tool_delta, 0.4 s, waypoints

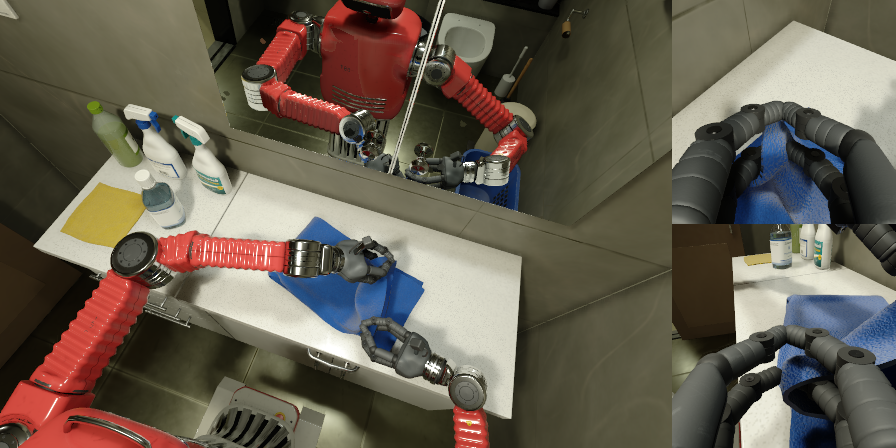R 111 810 175, -82 25 52, 54 3 84, 0, tips 18 -3 147, 18 7 148, -18 8 145, -18 -8 145. L 153 761 325, 80 56 22, 26 -1 -96, 0, tips 19 4 147, 18 -6 148, -18 -8 148, -18 8 148. Camera 922, 4 87 49, 100 -5 0

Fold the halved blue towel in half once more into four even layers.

R464502479498495500500t500527482i500462473m500467479r500532480 L489518520502500499500t500475484i500540471m500540473r500462474
